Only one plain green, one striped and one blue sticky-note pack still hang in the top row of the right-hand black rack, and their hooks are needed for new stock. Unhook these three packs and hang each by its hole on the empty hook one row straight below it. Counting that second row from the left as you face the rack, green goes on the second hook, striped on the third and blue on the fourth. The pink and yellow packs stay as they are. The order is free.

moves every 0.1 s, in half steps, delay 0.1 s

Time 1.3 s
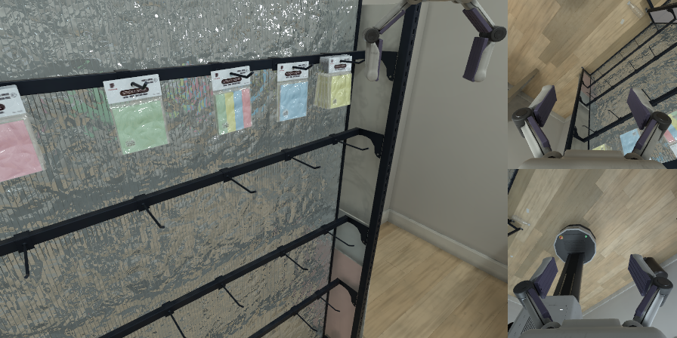C526 R674520324500600500599500484096e662458246 L552521344500600500401500516096e539458266

R499498497 L499498497
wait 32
L500500500503498499500
L497504505504494495500
L494510513508488493500
L491514523513480491500
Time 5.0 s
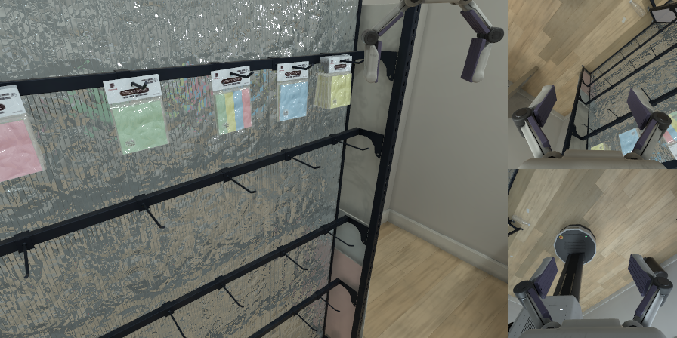C526 R675520324500600500599500484096e662458246 L552521345502600502401502513096e539458266

L487518532518472486500
L485520540522466482500
L483522545525458476500
L479520550527452471500
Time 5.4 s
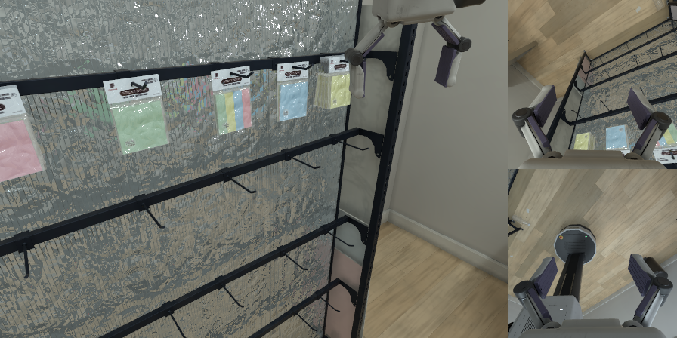C526 R674520324500600500599500484096e662458246 L549526353511598515401512494096e533458267

L474520554530444465500
L471518557532438460500
L464516556532434456500
L458510555533430449500
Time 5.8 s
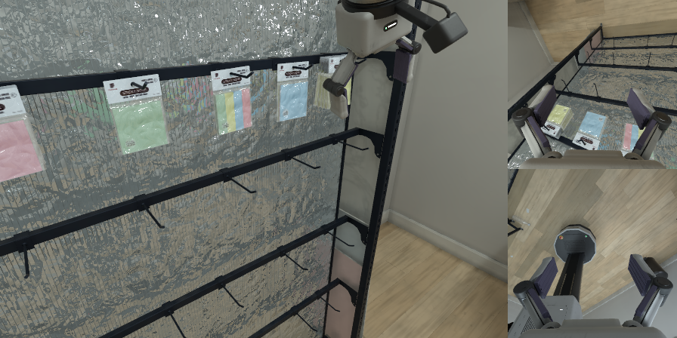C526 R674520324500600500599500484096e662458246 L544530364524588540417540461096e523459267

L451506552531426444500
L443502546532422438500
L434500537532422433500
L425496526531422431500
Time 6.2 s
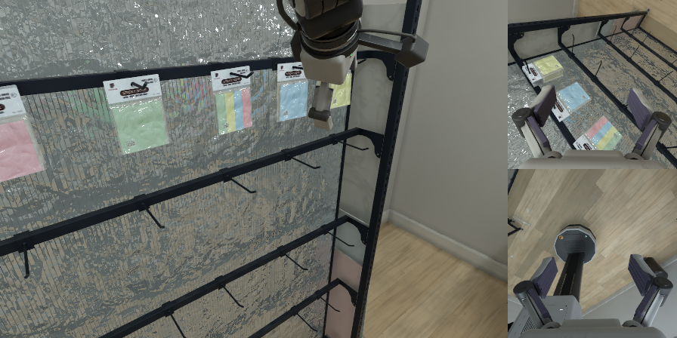C526 R674520324500600500599500484096e662458246 L534532375527566570467574442096e508461267

L418496514532424429500
L413496501532426429500
L409496487534428428500
L406498475534430428500
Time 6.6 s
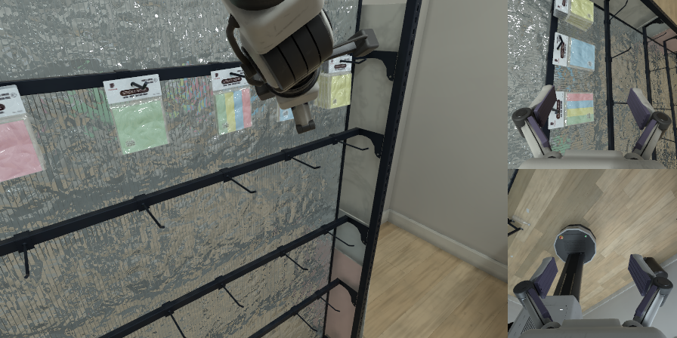C526 R674520324500600500599500484096e662458246 L518532378512540591536584459096e493467265

L407500462535434430500
L411502453536440435500
L418504445537444440500
L425506440537448447500
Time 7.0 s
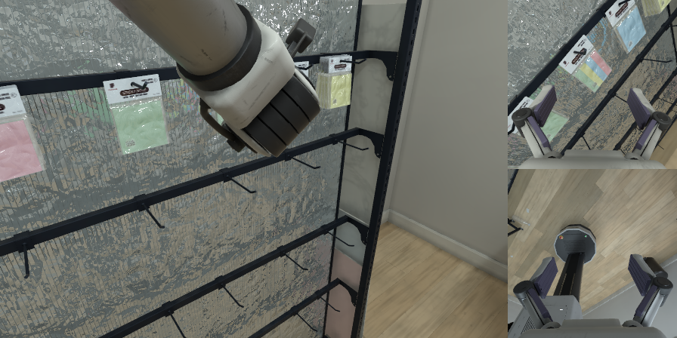C526 R674520324500600500599500484096e662458246 L499533371484518597581559502096e479474262

L431506436534452452500
L440506436533458458500
L446506437531462464500
L455504441527468471500
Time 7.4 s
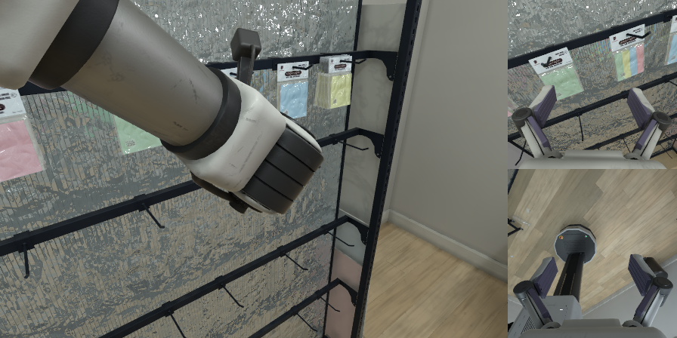C526 R674520324500600500599500484096e662458246 L485534359459506591589525538096e470482261

L465502448525474476500
L474502457520478481500
L481502466515484487500
R504500497 L489500477508488493500
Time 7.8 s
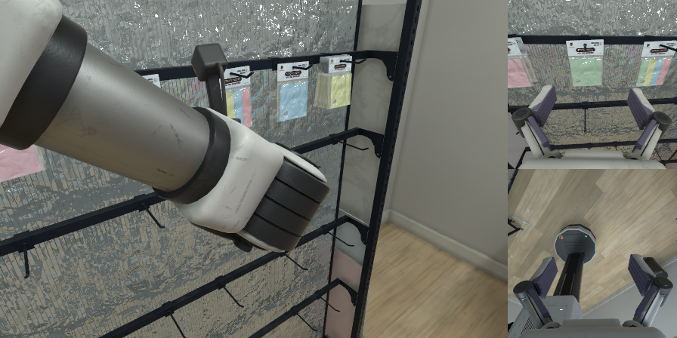C526 R674520324500600500599500484096e662458246 L478535350445501584584503555096e464487259

hold
hold
L502496496
hold
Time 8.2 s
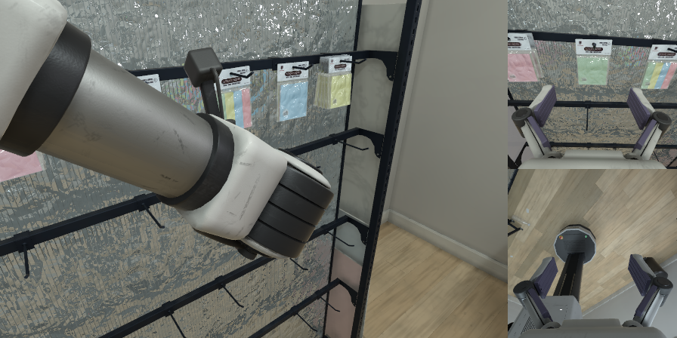C526 R674520324500600500599500484096e662458246 L477536348442501582582500558096e464487259

hold
hold
hold
L503496495
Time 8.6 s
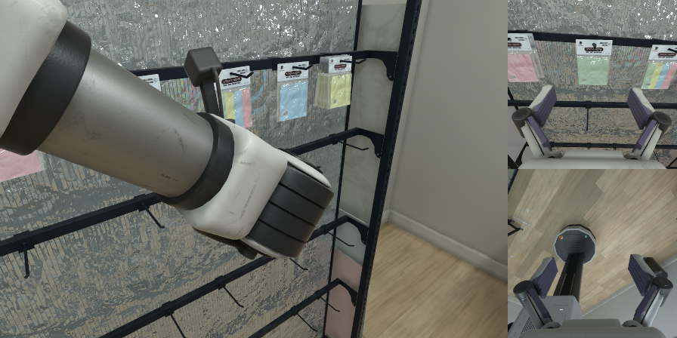C526 R674520324500600500599500484096e662458246 L477536348442500582582500558096e464487259

L503494493
hold
hold
hold
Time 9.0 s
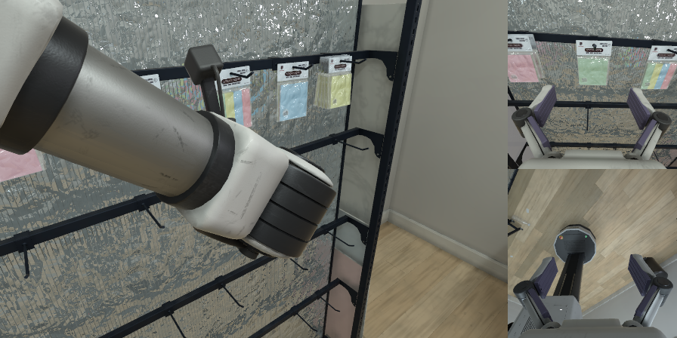C526 R674520324500600500599500484096e662458246 L477535348442500582582500558096e464487259

hold
hold
hold
hold
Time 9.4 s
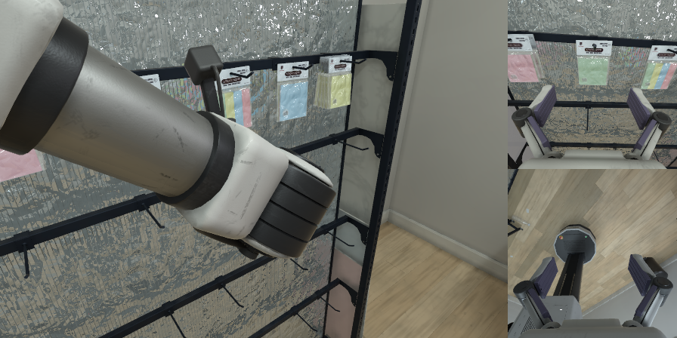C526 R674520324500600500599500484096e662458246 L477535348442500582582500558096e464487259

hold
hold
hold
hold
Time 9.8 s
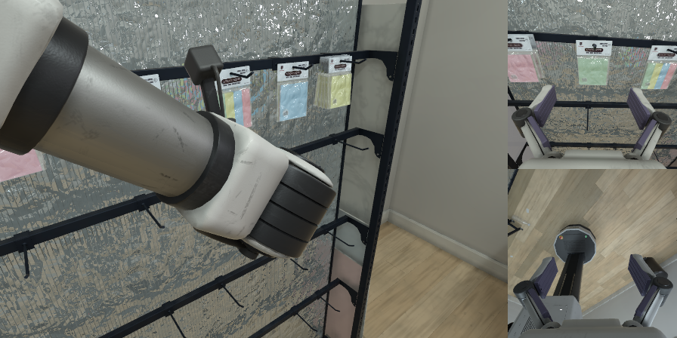C526 R674520324500600500599500484096e662458246 L477535348442500582582500558096e464487259

hold
L497500505
L491500514
L481502526
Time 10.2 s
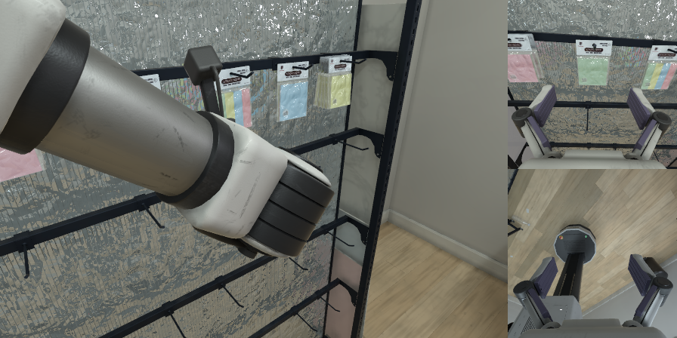C526 R674520324500600500599500484096e662458246 L477536349442500582582500558096e464487259

L475502534
L469504541
L469506543
L472506540
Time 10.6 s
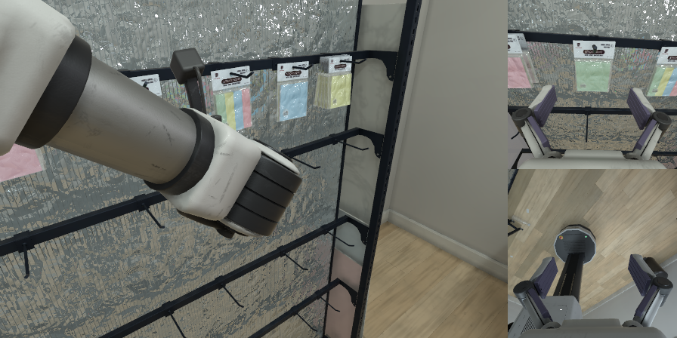C526 R674520324500600500599500484096e662458246 L471537357442500581581500558096e464488262

L475504534500500500500
L480502528
L487500518
L496498509
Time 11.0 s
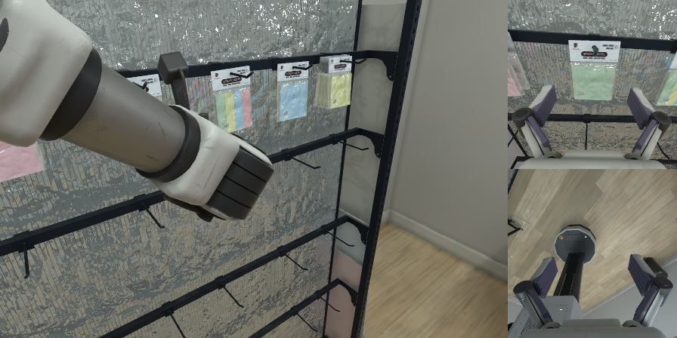C526 R674520324500600500599500484096e662458246 L466538364442500581581500558096e466490265

hold
hold
hold
hold
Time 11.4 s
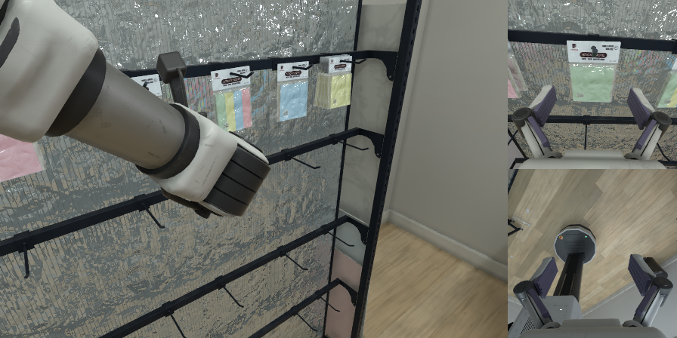C526 R674520324500600500599500484096e662458246 L466538365442500581581500558096e467489266

hold
hold
hold
hold
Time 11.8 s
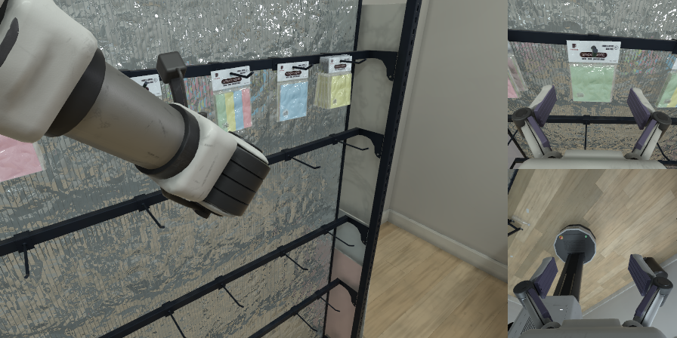C526 R674520324500600500599500484096e662458246 L466538365442500581581500558096e467489266

hold
hold
hold
hold
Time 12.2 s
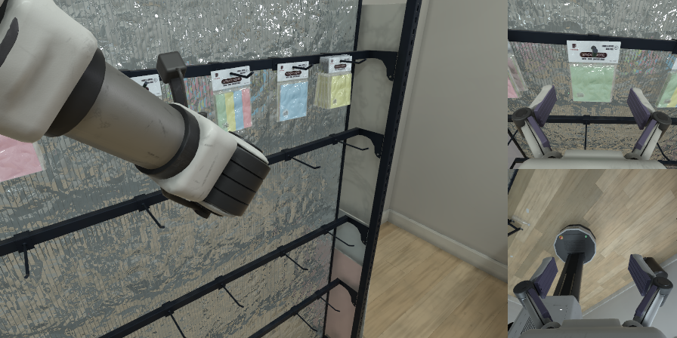C526 R674520324500600500599500484096e662458246 L466538365442500581581500558096e467489266

hold
L496498503
L490498511
L485496522502498501500
L479496530
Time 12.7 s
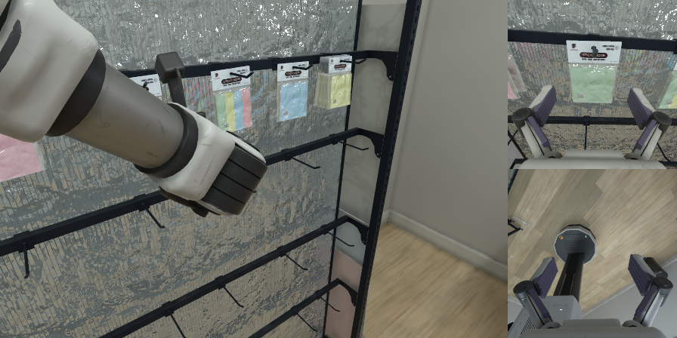C526 R674520324500600500599500484096e662458246 L465538367442500581581500558096e467490267

L475498534500500500500
L472496535
L473496534
L475496530
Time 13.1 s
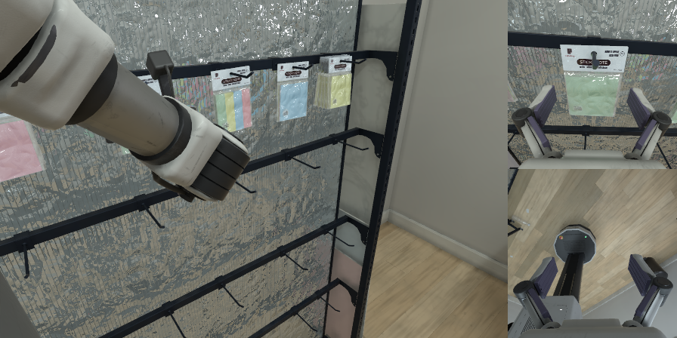C526 R674520324500600500599500484096e662458246 L460538374441500581581500559096e469490271

L480498524
L488496516
hold
L501496498
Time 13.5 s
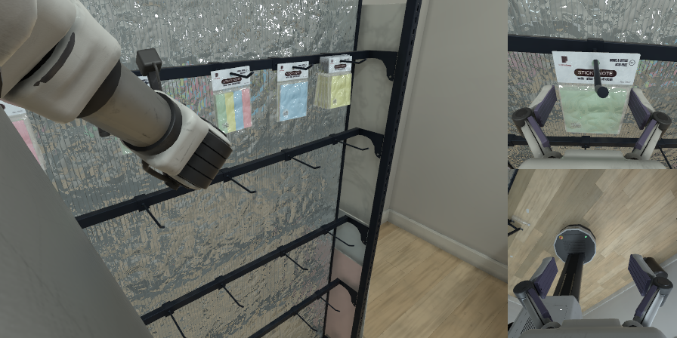C526 R674520324500600500599500484096e662458246 L455538380441500581581500559096e471491274

hold
L502498496500500500496
hold
L501496498500500500491
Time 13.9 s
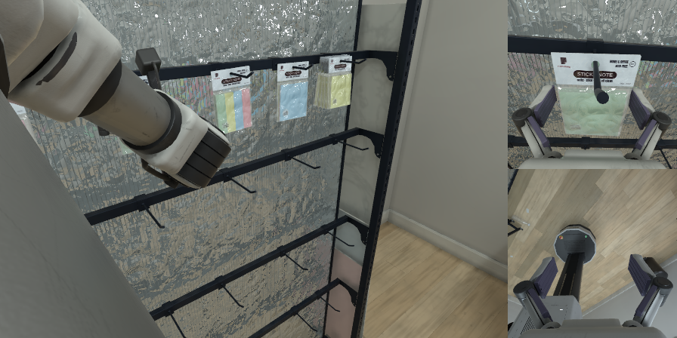C526 R674520324500600500599500484096e662458246 L455538380442500581581500558094e471491274

L502496496
hold
hold
hold
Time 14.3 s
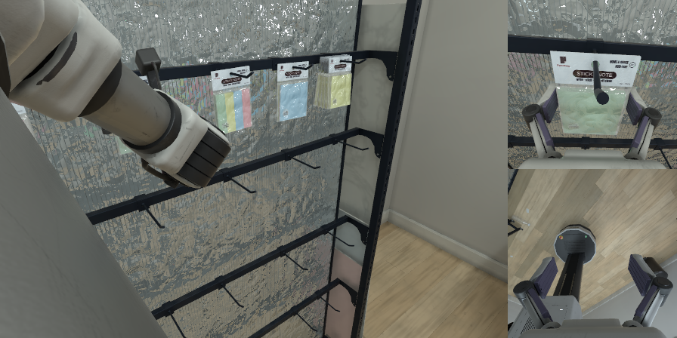C526 R674520324500600500599500484096e662458246 L455538380442500581581500558085e471491274

L502496496500500500494
hold
hold
hold
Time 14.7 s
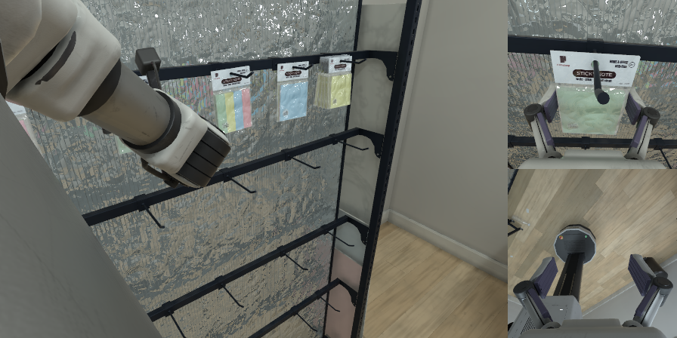C526 R674520324500600500599500484096e662458246 L455538380442500581581500558083e471491274

L504498497502500501490
L504498497502500501490
L502496496500500500490
L502496496
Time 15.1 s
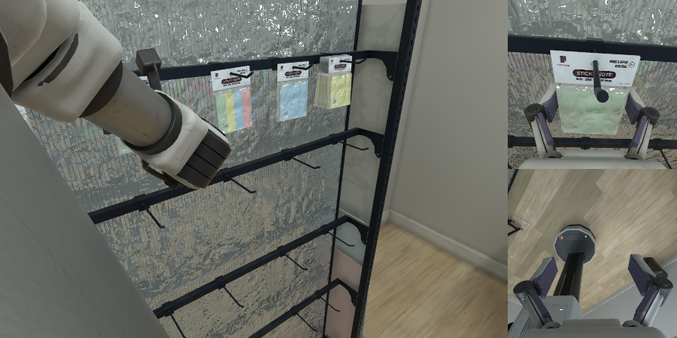C526 R674520324500600500599500484096e662458246 L455538380442500581581500558082e471491274

hold
hold
L503496495
L504494491
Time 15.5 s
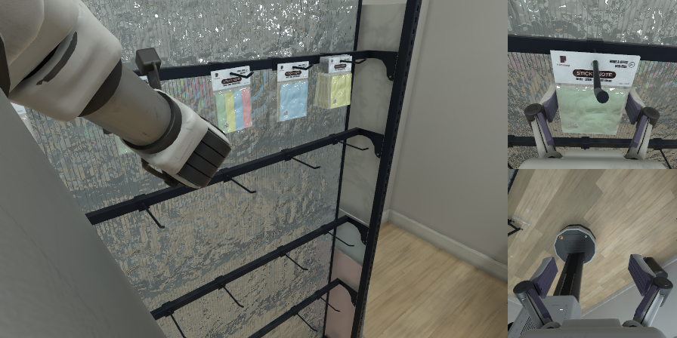C526 R674520324500600500599500484096e662458246 L455538380442500581581500558082e471491274

L511494481
L517496473
L521496470
L521496470
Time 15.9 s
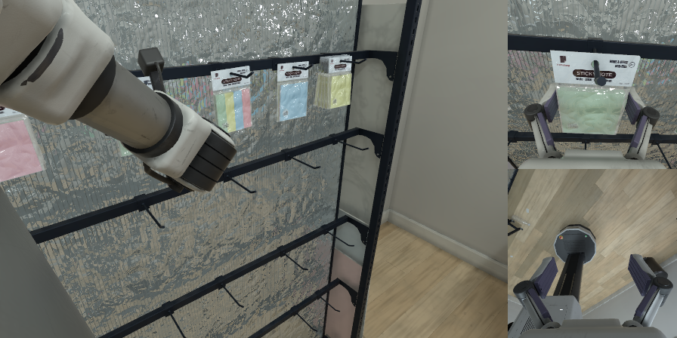C526 R674520324500600500599500484096e662458246 L457538377442500581581500558082e470490272

L521498470
L520496472
L517496477
L513494482
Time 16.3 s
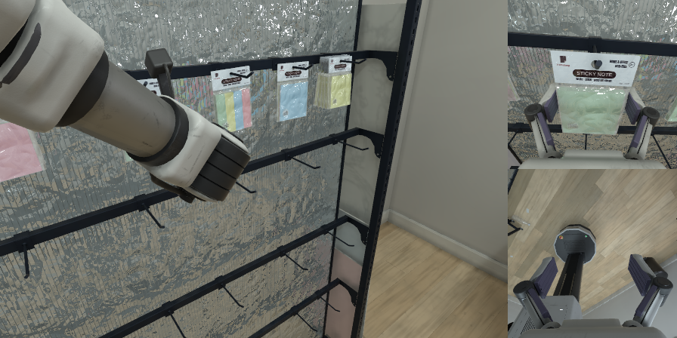C526 R674520324500600500599500484096e662458246 L461538371442500581581500558082e468490269

L511492485
L511490485
L512490484
L510488483
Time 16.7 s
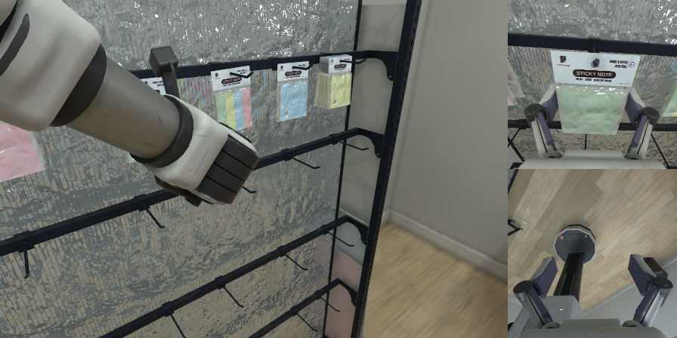C526 R674520324500600500599500484096e662458246 L463537369442500581581500558082e467489267

L510488483
L510486483
L513486482
L516486481
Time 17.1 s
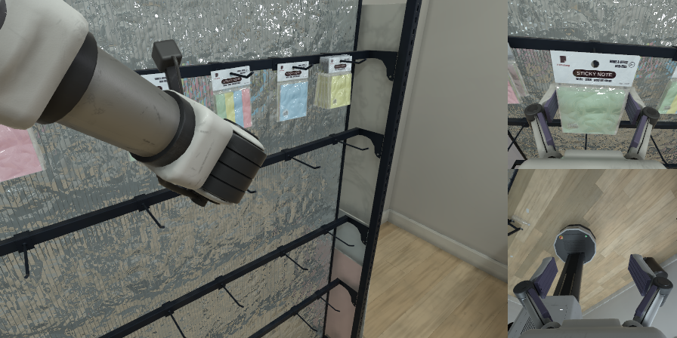C526 R674520324500600500599500484096e662458246 L465535366442500581581500558082e466488265

L517492477
L520500472498498499500
L519510469496498498500
L519522469497500496500
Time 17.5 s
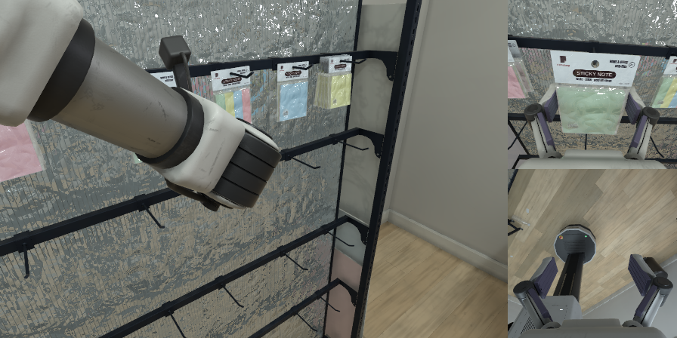C526 R674520324500600500599500484096e662458246 L468534361441501581581500559082e466487263

L518536471497500496500
L515544474495500496500
L510552478495500497500
L509558482495500497500
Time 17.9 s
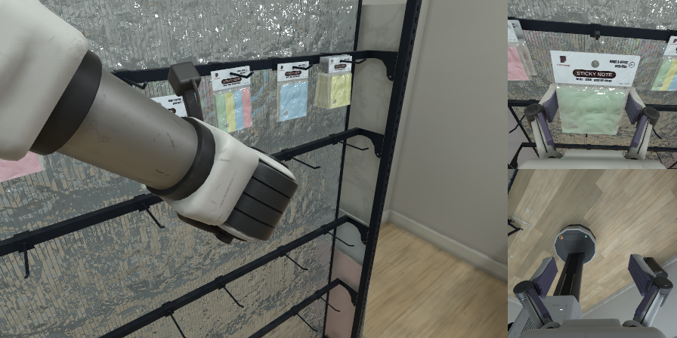C526 R674520324500600500599500484096e662458246 L471542356441505581581500559082e465489264

L508564484495500497500
L507564486494500495500
L504564487494500495500
L501562489494500495500
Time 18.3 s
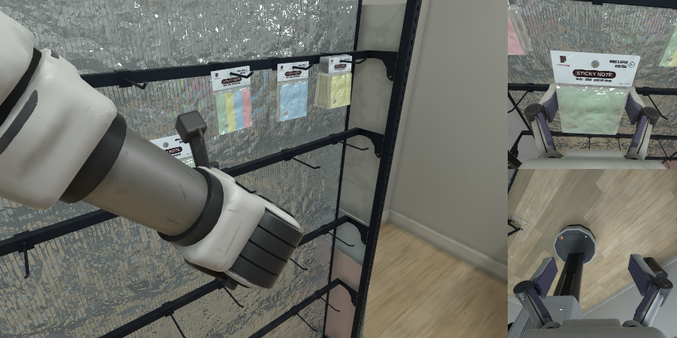C526 R674520324500600500599500484096e662458246 L473556354442509581581500559082e465494269

L498564490494500495500
L496562494494500495500
L496562498494500495500
L496560500493500497500
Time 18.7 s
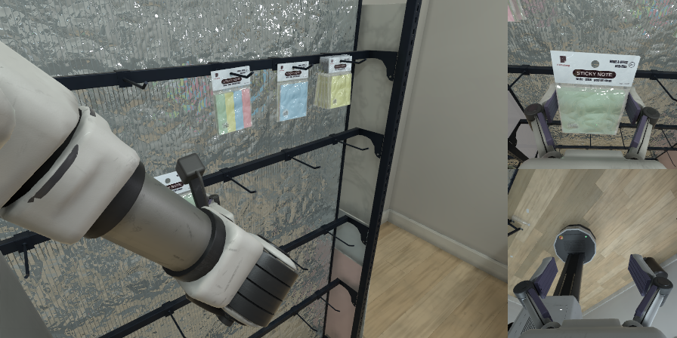C526 R674520324500600500599500484096e662458246 L472569353442515580581500559082e466499275

L496558503493500497500
L496554505493500497500
L495550506495500496500
L495544506495500496500
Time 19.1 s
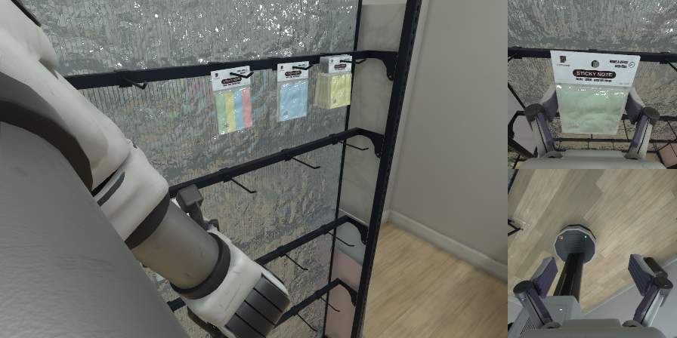C526 R674520324500600500599500484096e662458246 L470581354442519579581500559082e470503282

L494538508495500496500
L494532508
L494524508496500498500
L495516506
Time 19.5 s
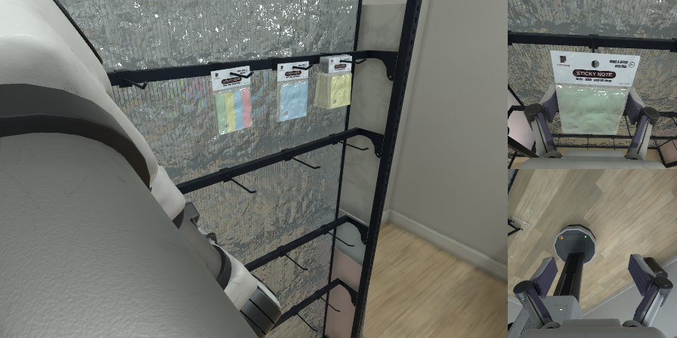C526 R674520324500600500599500484096e662458246 L469589356443522579581500559082e473507287

L496510505498500499500
L498506504498500499500
L500502500
hold
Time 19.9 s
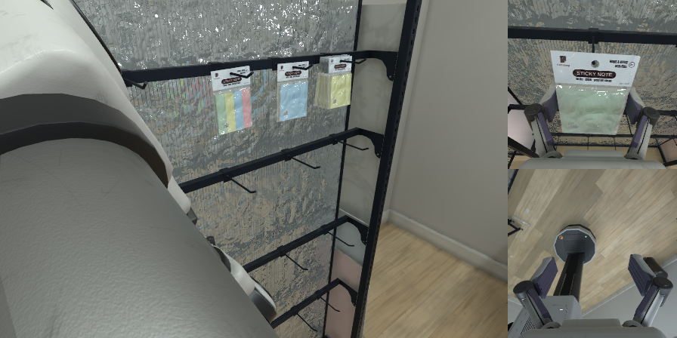C526 R674520324500600500599500484096e662458246 L468592358443524579581500559082e474508289

hold
hold
L497500501
L493504505
L490508511
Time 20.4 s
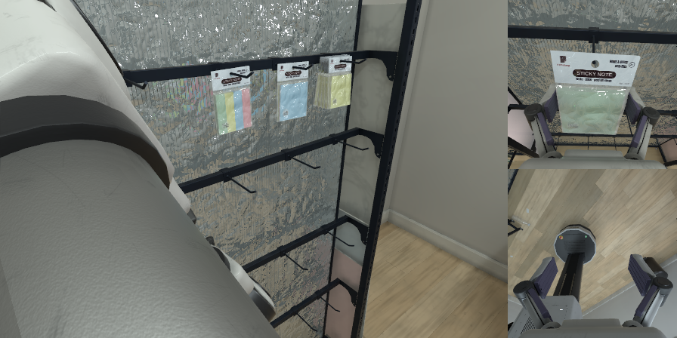C526 R674520324500600500599500484096e662458246 L467593358443524579581500559082e474508289

L491510514
L491508514
L493506510
L494504508
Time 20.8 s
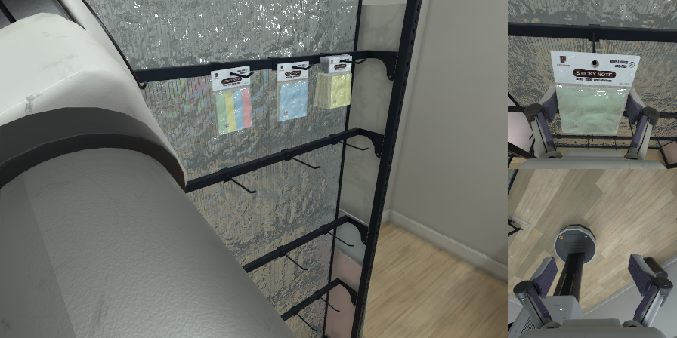C526 R674520324500600500599500484096e662458246 L465595361443524579581500559082e476510291

L492504507
L492504507
L492506507
L491506509
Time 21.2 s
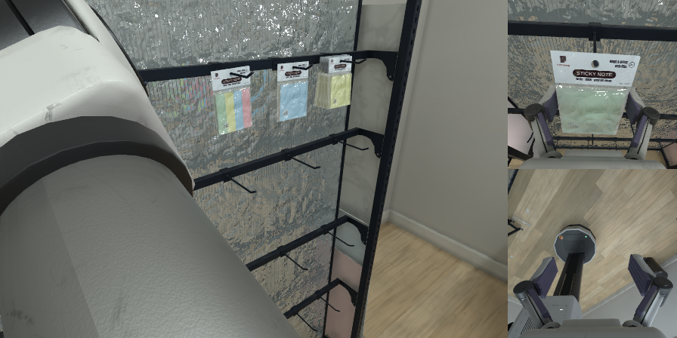C526 R674520324500600500599500484096e662458246 L463597364443524579581500559082e476511292

L489504510504500502500
L489502513506500505500
L488500516510500507500
L486498520512500508500
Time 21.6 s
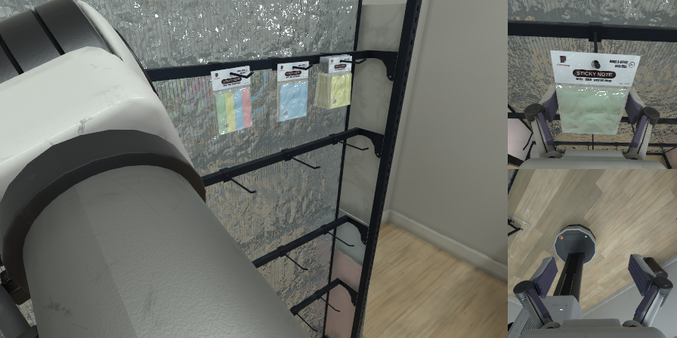C526 R674520324500600500599500484096e662458246 L461598367443521579581500559082e478514294

L486496520513500511500
L484496519515500511500
L484494519515500511500
L488496516514500509500
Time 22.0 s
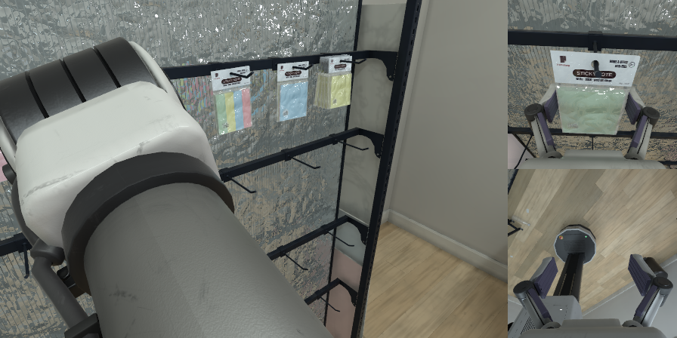C526 R674520324500600500599500484096e662458246 L457598371442509581581500559082e481519298

L493496514510500507500
L495496511508500506500
L497496507
L497496501
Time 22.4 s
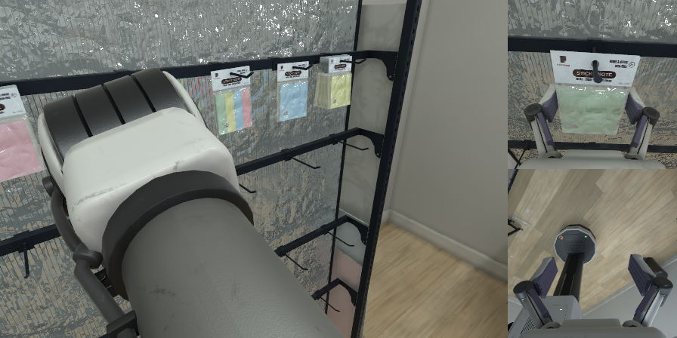C526 R674520324500600500599500484096e662458246 L455598375441501581581500559082e484523301

L501496498502500501500
hold
hold
hold
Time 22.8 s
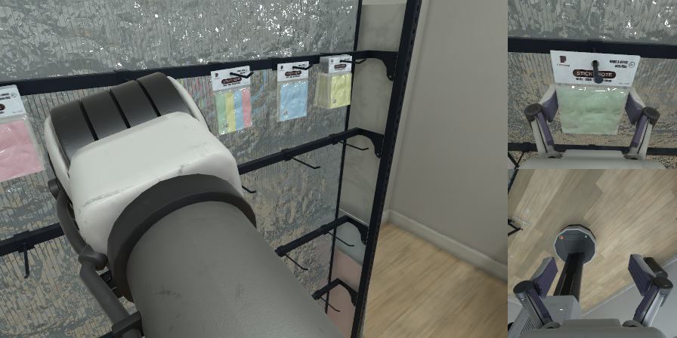C526 R674520324500600500599500484096e662458246 L455598375441500581581500559082e484524302

L502498496500500500514
L502496496500500500504
hold
L501496498
hold
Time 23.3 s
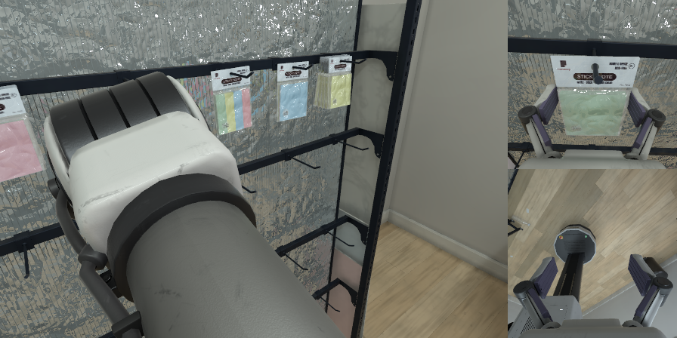C526 R674520324500600500599500484096e662458246 L455598375441500581581500559086e484524302

hold
L502498496500500500510
hold
L502496496
